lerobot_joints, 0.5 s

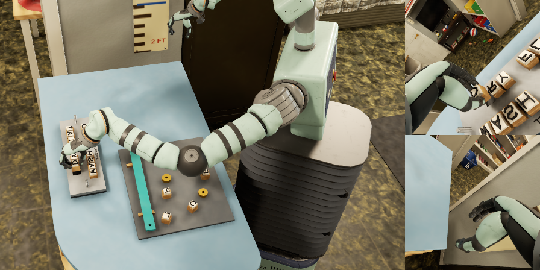R joints 93 70 -70 118 89 -90 101, 542 -171 163, 0 1 -100, 100 0 0, 47, tips 12 10 104, 17 70 105, 4 69 105. L joints 57 62 -30 69 67 -84 72, 654 479 63, 0 0 -100, -83 -56 0, 20, tips 12 -23 104, 18 -55 105, 4 -56 105. Torso joints 182. Base. Camera 41 1379 1308, 16 -67 -72, -95 -31 8
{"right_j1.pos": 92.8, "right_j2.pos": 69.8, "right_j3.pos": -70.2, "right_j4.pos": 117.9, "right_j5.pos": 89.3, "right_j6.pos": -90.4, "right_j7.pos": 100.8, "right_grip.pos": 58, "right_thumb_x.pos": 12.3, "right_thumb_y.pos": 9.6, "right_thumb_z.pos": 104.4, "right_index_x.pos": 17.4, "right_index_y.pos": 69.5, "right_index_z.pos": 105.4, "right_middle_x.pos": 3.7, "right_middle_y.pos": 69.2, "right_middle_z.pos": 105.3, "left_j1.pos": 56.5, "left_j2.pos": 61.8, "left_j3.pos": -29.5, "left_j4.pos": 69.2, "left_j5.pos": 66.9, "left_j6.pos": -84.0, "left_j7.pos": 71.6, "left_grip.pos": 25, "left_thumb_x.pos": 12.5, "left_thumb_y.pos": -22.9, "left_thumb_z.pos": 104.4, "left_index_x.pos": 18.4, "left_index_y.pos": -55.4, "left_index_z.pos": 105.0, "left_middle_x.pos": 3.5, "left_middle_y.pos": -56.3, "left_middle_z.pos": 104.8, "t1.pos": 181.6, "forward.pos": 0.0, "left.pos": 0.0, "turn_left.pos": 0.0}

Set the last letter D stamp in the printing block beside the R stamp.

{"right_j1.pos": 92.8, "right_j2.pos": 69.8, "right_j3.pos": -70.2, "right_j4.pos": 117.9, "right_j5.pos": 89.3, "right_j6.pos": -90.4, "right_j7.pos": 100.8, "right_grip.pos": 58, "right_thumb_x.pos": 12.5, "right_thumb_y.pos": 9.8, "right_thumb_z.pos": 104.4, "right_index_x.pos": 17.4, "right_index_y.pos": 68.8, "right_index_z.pos": 105.0, "right_middle_x.pos": 3.7, "right_middle_y.pos": 68.9, "right_middle_z.pos": 104.9, "left_j1.pos": 55.4, "left_j2.pos": 61.1, "left_j3.pos": -29.8, "left_j4.pos": 68.5, "left_j5.pos": 65.5, "left_j6.pos": -81.8, "left_j7.pos": 71.1, "left_grip.pos": 7, "left_thumb_x.pos": 14.1, "left_thumb_y.pos": -43.9, "left_thumb_z.pos": 97.5, "left_index_x.pos": 17.4, "left_index_y.pos": -42.2, "left_index_z.pos": 100.5, "left_middle_x.pos": 3.2, "left_middle_y.pos": -48.8, "left_middle_z.pos": 102.5, "t1.pos": 181.6, "forward.pos": 0.0, "left.pos": 0.0, "turn_left.pos": 0.0}
